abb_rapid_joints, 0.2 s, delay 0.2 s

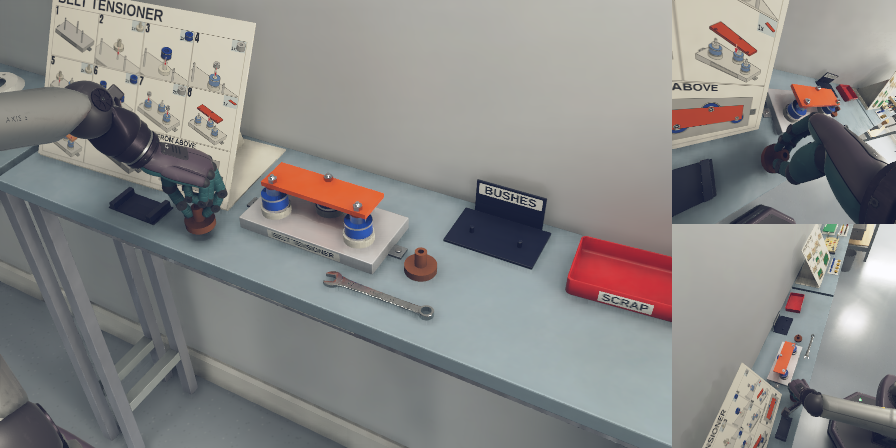R joints -77 44 -66 98 8 45 64, 534 164 935, 0 0 -100, 72 -70 0, 10, tips 15 33 125, 24 57 125, 7 59 125, -9 40 59, -21 40 53. Torso joints 606. Base. Camera -100 -523 1641, 64 43 -64, 52 -85 -6
MoveAbsJ [-76.7,43.9,-66.2,97.6,7.8,45.1,63.6], vmax, fine, tool0;
g_MoveTo 10.0;
Set_thumb [14.9,32.9,124.5];
Set_index [23.5,56.5,124.8];
Set_middle [6.7,59.2,125.2];
Set_ring [-9.5,40.3,59.0];
Set_little [-21.1,39.8,53.3];
Set_torso [605.9];
Set_base [0.0,0.0,0.0];

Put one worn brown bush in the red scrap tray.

MoveAbsJ [-77.2,43.1,-66.9,97.1,7.2,46.3,63.4], vmax, fine, tool0;
g_MoveTo 0.0;
Set_thumb [15.3,41.8,122.2];
Set_index [22.7,52.4,123.4];
Set_middle [6.4,54.6,123.4];
Set_ring [-10.5,41.3,57.0];
Set_little [-21.1,40.8,51.3];
Set_base [-0.1,0.0,0.0];
